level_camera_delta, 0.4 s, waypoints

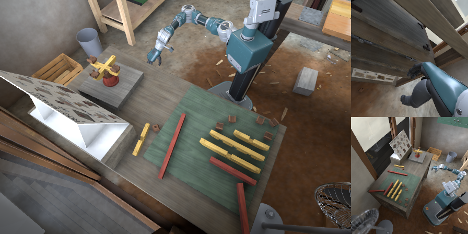R -150 1029 959, 0 100 0, -80 0 -60, 55, tips 15 12 124, 24 82 125, 6 82 125, -10 40 66, -21 39 60. Base. Camera 1707, 0 88 47, 100 0 0

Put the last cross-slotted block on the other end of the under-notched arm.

R500601500t500500500i500500500r500500500l499500499 B500500500
